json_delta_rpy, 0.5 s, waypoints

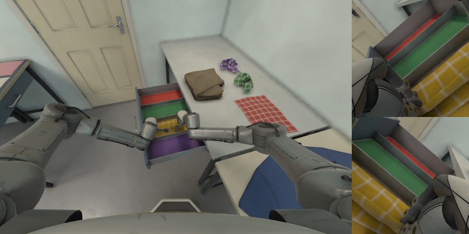R 669 -29 722, 12 3 -99, 93 35 12, 0, tips 17 40 135, 24 53 135, 7 60 136, -11 51 131. L 619 143 721, 11 4 -99, -98 -17 -12, 0, tips 18 -45 134, 27 -55 136, 6 -54 135, -11 -51 132. Base. Head 0 52. Camera 132 0 1470, 62 0 -79, 0 -100 0

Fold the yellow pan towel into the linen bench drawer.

{"right": {"position": {"x": 0.2, "y": -0.3, "z": 0.1}, "grip": 0.22, "thumb": {"thumb_x": -1.9, "thumb_y": -10.9, "thumb_z": -0.5}, "index": {"index_x": 0.7, "index_y": 17.6, "index_z": -0.2}, "middle": {"middle_x": -0.6, "middle_y": 12.0, "middle_z": -1.4}, "ring": {"ring_x": 0.0, "ring_y": 20.3, "ring_z": 0.4}}, "left": {"position": {"x": 0.2, "y": 0.5, "z": 0.1}, "grip": 0.20, "thumb": {"thumb_x": -2.7, "thumb_y": 15.7, "thumb_z": 0.4}, "index": {"index_x": -1.8, "index_y": -15.6, "index_z": -0.2}, "middle": {"middle_x": 0.4, "middle_y": -15.3, "middle_z": 0.1}, "ring": {"ring_x": 0.0, "ring_y": -16.3, "ring_z": -0.3}}, "base": {"forward": 0.0, "left": -0.1, "turn_left": 0.0}}
